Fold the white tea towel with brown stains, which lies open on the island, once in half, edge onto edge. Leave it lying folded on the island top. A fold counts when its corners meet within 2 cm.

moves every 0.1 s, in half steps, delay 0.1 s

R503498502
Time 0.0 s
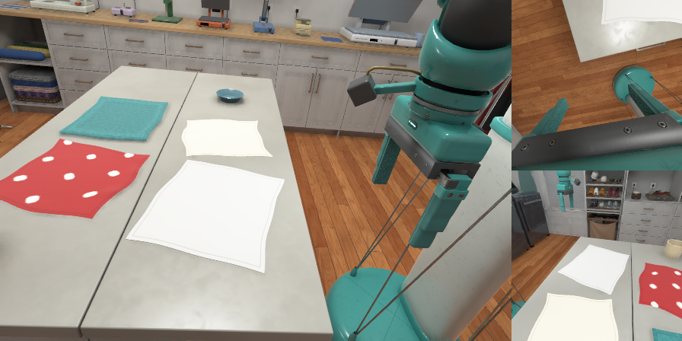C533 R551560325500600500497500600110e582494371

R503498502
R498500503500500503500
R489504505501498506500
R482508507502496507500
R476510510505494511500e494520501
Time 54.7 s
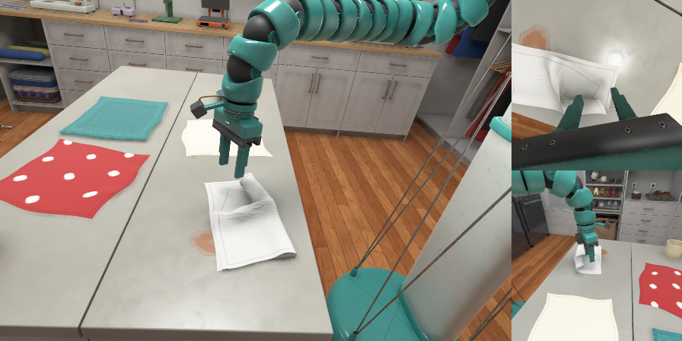C533 R495595394495600496437500578051e539518432

hold
hold
hold
hold
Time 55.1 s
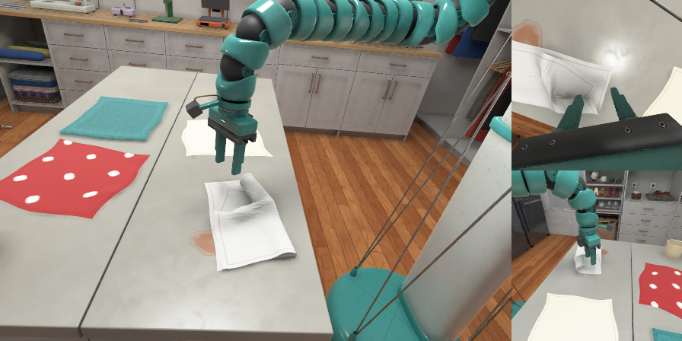C533 R493595396496600496434500575051e538518433

R502502497500500500495
R505516494500504497500
R507534488501510496491
R508544486500514493500
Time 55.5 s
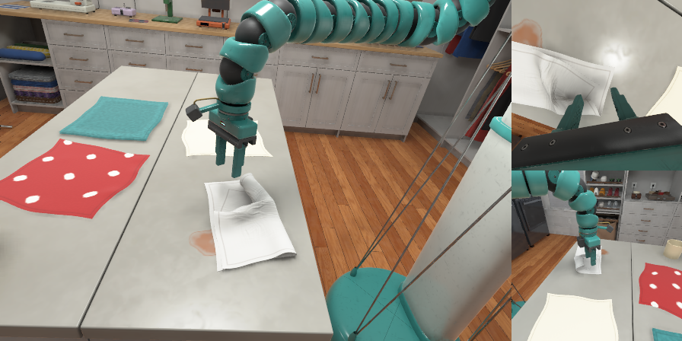C533 R494598395498600496436501577049e537519432

R508544486501514491500
R505538494
R502532497
R503524500
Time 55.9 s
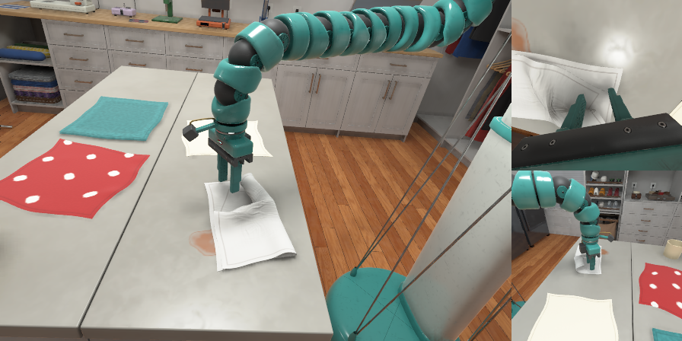C533 R494607394502600497442504581042e536526427

R503518500
hold
R503504500500502500494
R502504501
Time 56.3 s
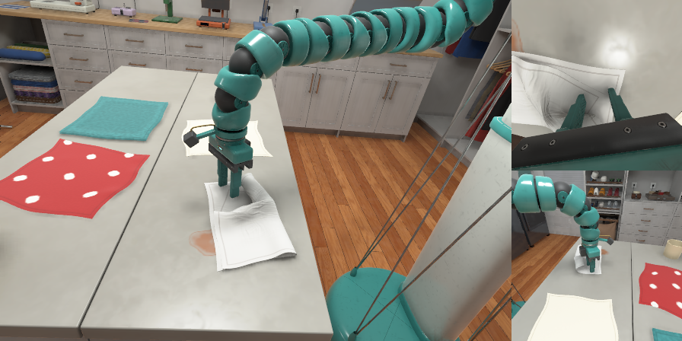C533 R494609394502600497442503581042e536528426

R499504504500500500490
R498504506498500499490
R498504506498500499490
R498504506498500499492
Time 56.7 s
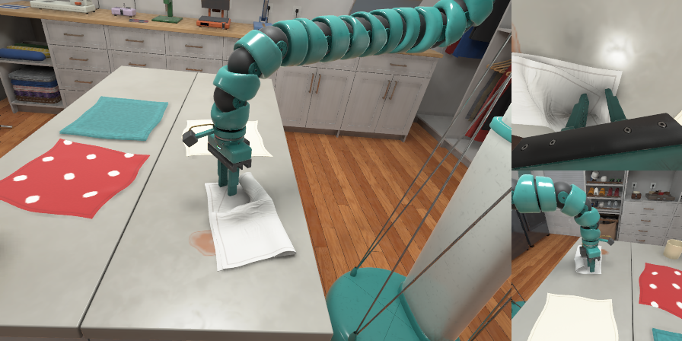C533 R494609394502600497442503582030e536529426

R498504506498500499500
hold
hold
hold
R501504506498500499494
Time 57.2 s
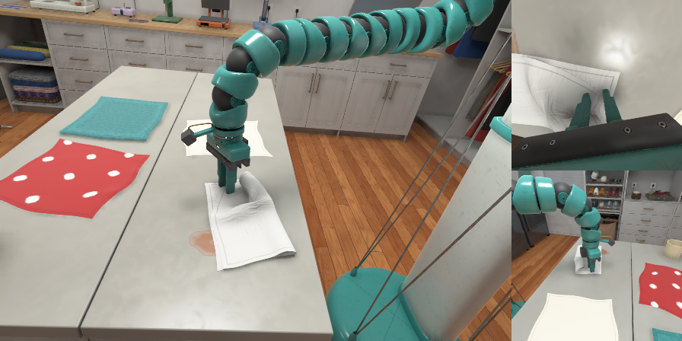C533 R493609395503600497442504581023e536529427

R500504507497500498490
R497504508
R497504508498500499497
R501504506498500499500
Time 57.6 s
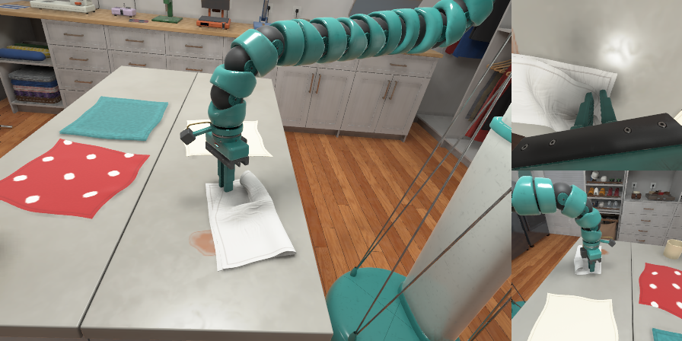C533 R493609396503600495442506581013e535530428

hold
hold
hold
R502504504498500499497
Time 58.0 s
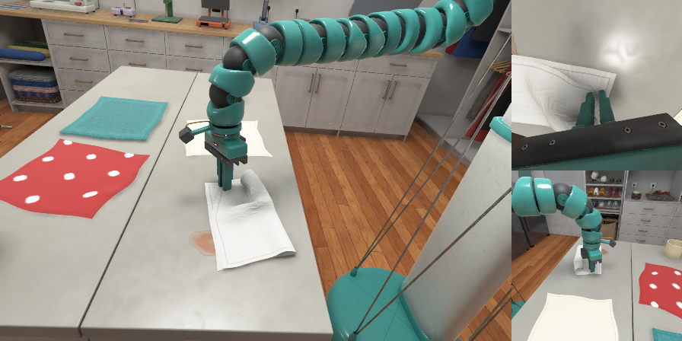C533 R492609396504600494442507581010e535530429

R501504506497500498495
R500504507495500496500
R501504506495500496500
hold
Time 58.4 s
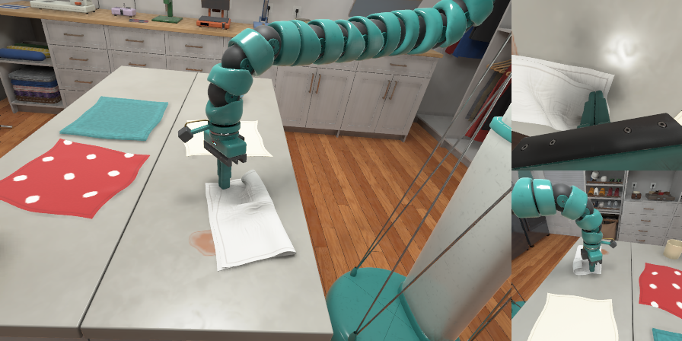C533 R492609397505600492442510581000e534531431

R502504504500500497500
hold
R503502502
R503500502
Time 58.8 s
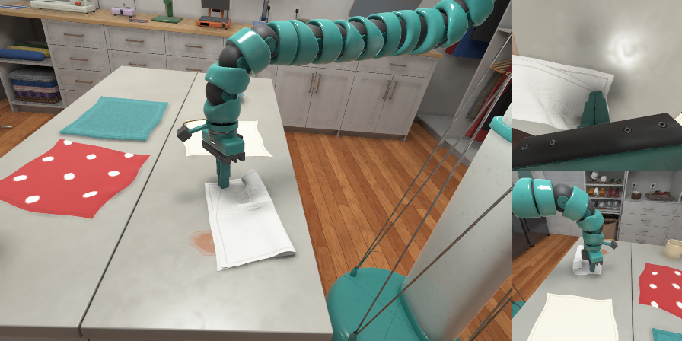C533 R491609397507599490442512581000e533531431

R503496502
R504488498
R505478494
R506468492
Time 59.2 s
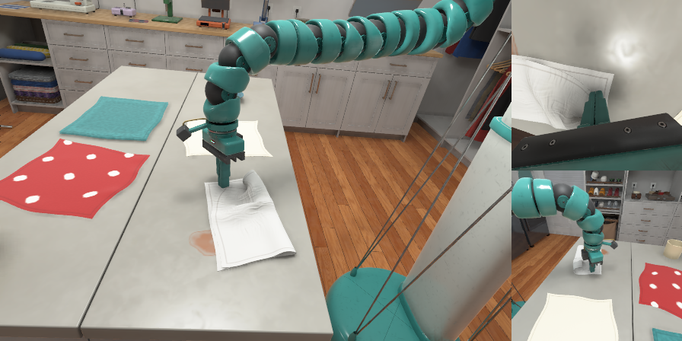C533 R491609397507599491443512581000e533530431

R506466492
R504478495
hold
R503498500
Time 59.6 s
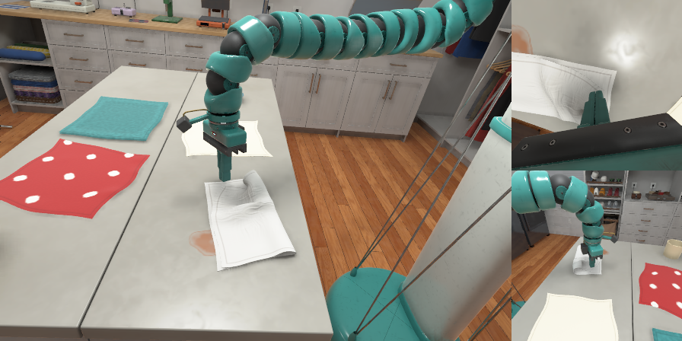C533 R492603396507599491443511581000e534528431

hold
hold
R511490498500486503513
R517482497502470504526
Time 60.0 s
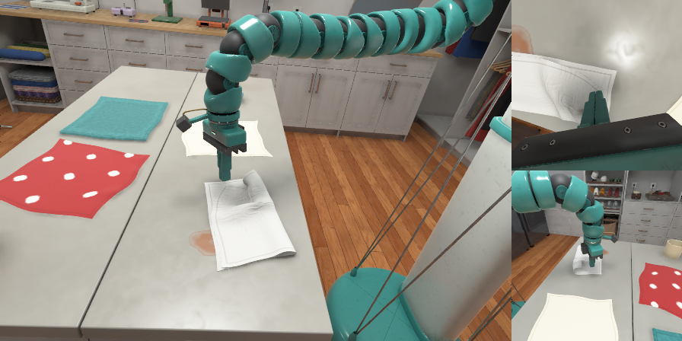C533 R492603396507599491442511580000e534528431

R520480497502462504500e507472500
R518484499504462505539e500450500
R520486500504462505500e506456499
R521490498504462505525
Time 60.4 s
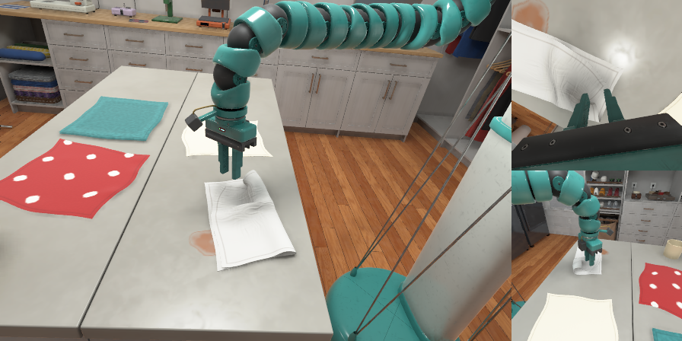C533 R496600395505600494422507562038e535522432

R520494497502462504500
R520500497503462502508
R520504497503462502500
R520506497504462505500
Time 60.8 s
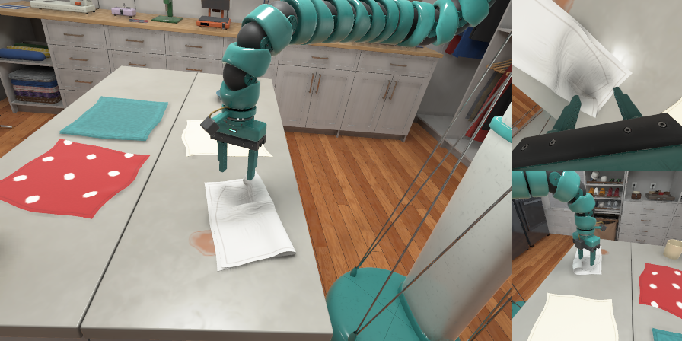C533 R499599395503600497408504538060e538519431

R520510497504462505500
R517514497502466504500
R512522497500478503500
R507530498
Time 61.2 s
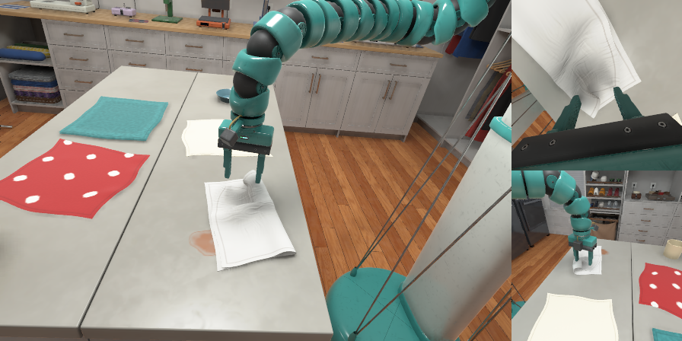C533 R503602395500600500401500514060e541519431

R508532499
R508530499
R508522499
R507516498
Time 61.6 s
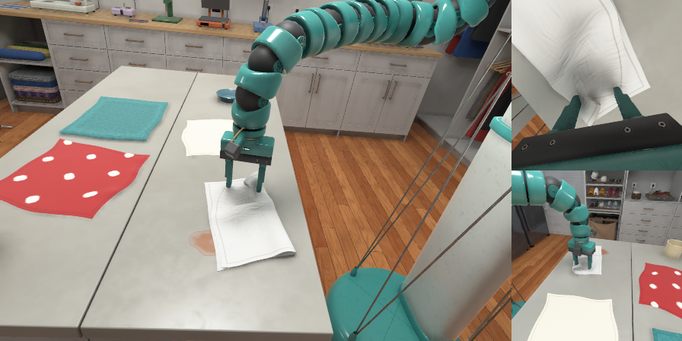C533 R504608395500600500401500512060e541522430

R504508498
R503502500500500500506
R500502500
R497502500500500500513
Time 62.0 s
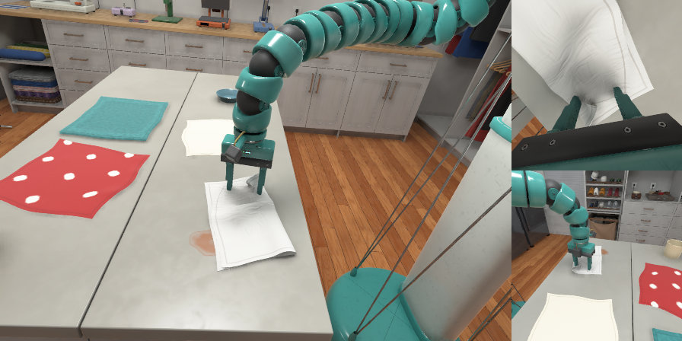C533 R504609395500600500401500512060e541523430

R494502501
R494502501500500500513
R493502502
R493502502501500498508
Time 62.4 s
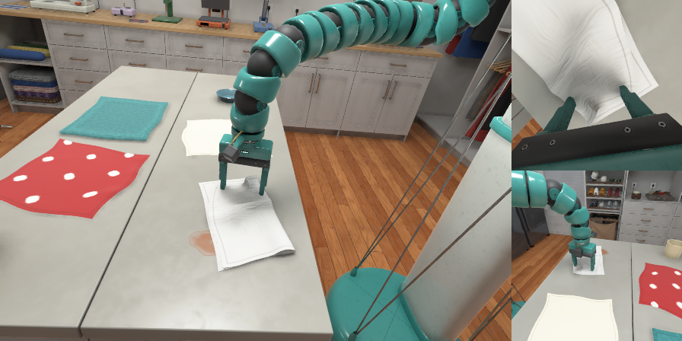C533 R502609395499600500401499512081e541524430

R494502501
R493502500500500500508
R492502501
R492502501498500499506
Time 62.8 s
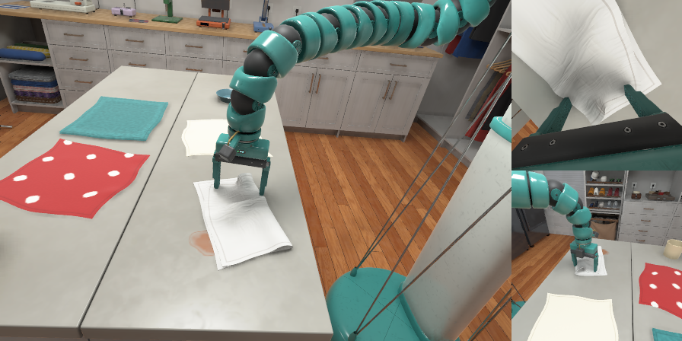C533 R500609395499600500401499512097e540524429

R494502501
R494502501
hold
hold
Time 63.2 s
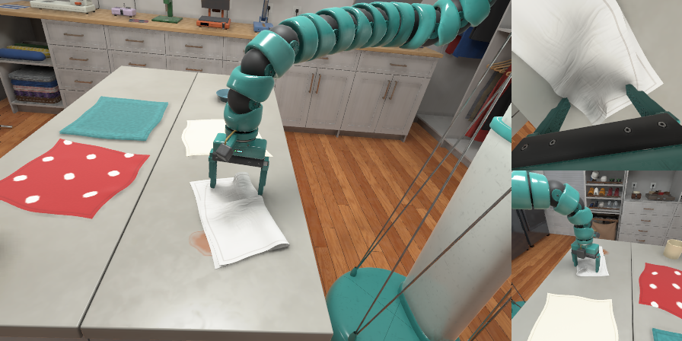C533 R499609395499600500401500512102e539525429

hold
R506502502
R513502502
R522500504
R529502504
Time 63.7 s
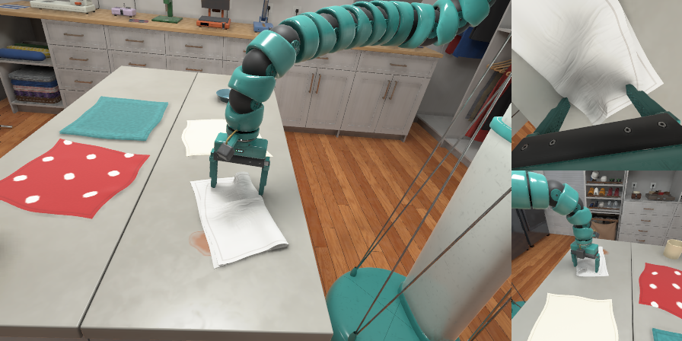C533 R500610395499600500401499512103e539525430

R528502506
R524498505501502498497
R514486501501500498496
R506470499500500497490
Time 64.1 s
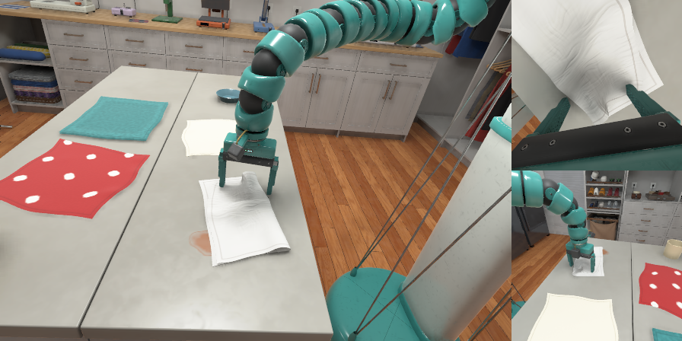C533 R505609397499600500401499512103e542522432

R502454497
R500446500500498500482
R485458511500488503500
R471478519500476503468
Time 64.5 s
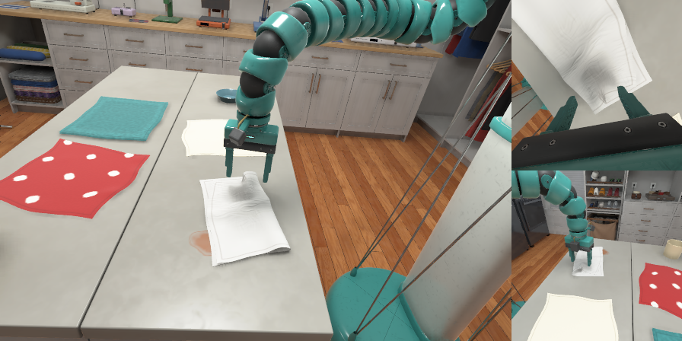C533 R504600397499600500401499511075e543518433

R461494523500468503500
R458500524500466503477
R463504520500468503500
R469508519499474504500
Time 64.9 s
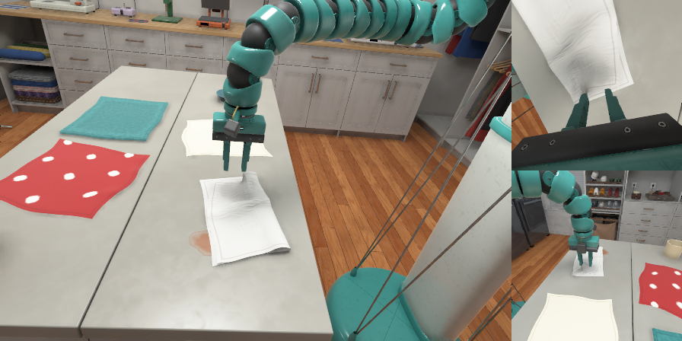C533 R496599402498600499401498488031e539518436

R482506511500484503500
hold
hold
hold
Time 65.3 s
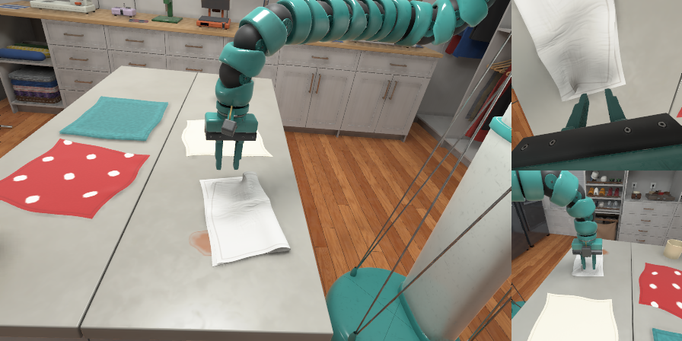C533 R493600404497600499402497478031e537519437

R506514502500490500497
R509530504500482500500
R510538503500486500500
R506536499
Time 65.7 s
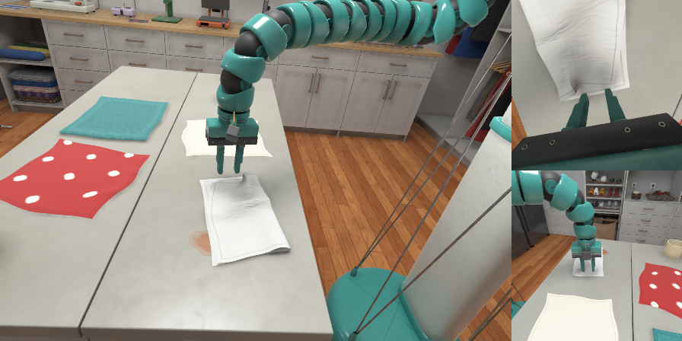C533 R494604405497600499404497471028e537521437

R504528498
R503518500
R502508501
R502504501500500500505
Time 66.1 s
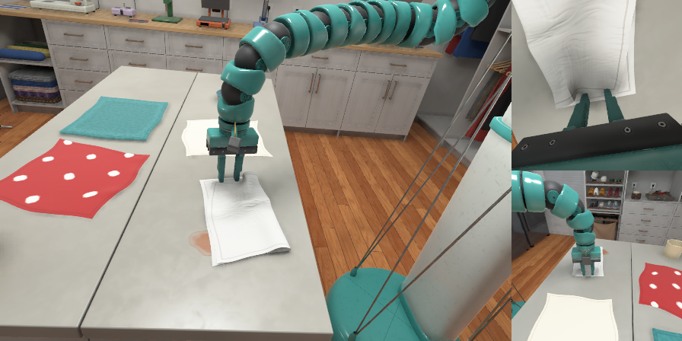C533 R494609404497600499405497470028e537524437

R500504500
R497504500500500500512
R494504498
R492504497503500500518
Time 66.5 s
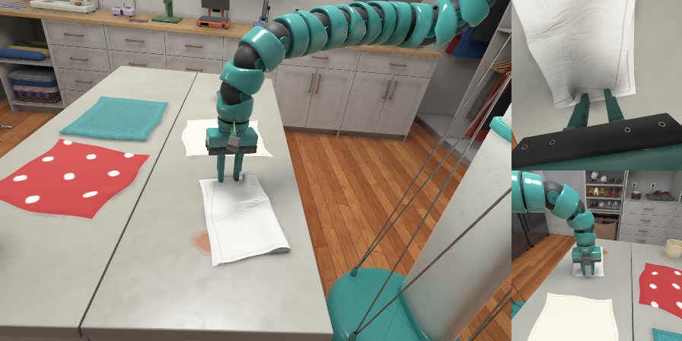C533 R493609404497600498405497470033e537525437

R495504496
R495504496500502500507
R492504497
R492504497500500500506
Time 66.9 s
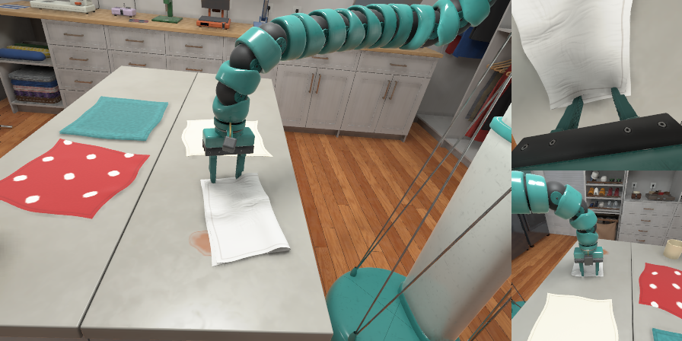C533 R492610404498600499404498471053e536527435

R494504495
R496504495502500501505
R497504498
R498504499
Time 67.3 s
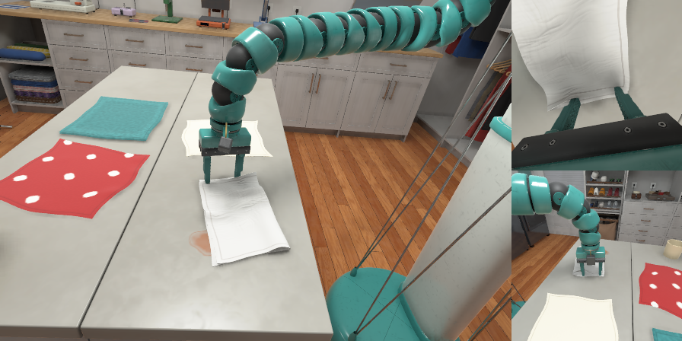C533 R490609403498600499405498470063e535528434

R498504499500500500500
hold
hold
R503504500
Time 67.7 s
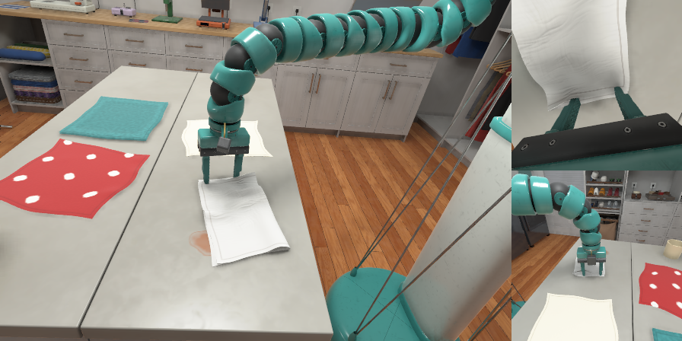C533 R489610403499600499405499470063e535528433

hold
hold
R503494500
R503484500
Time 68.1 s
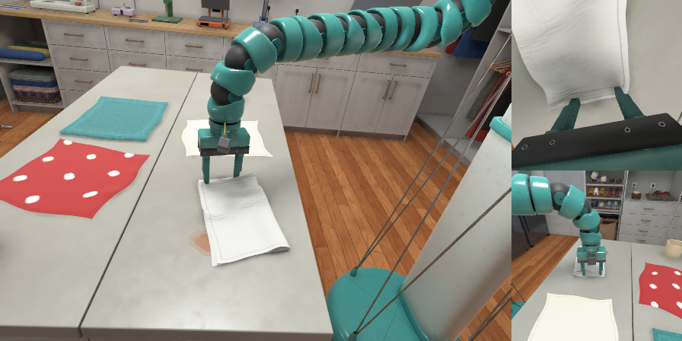C533 R490609403499600499405498470063e535528433

R503464500
R506444499
R513422499
R518408503
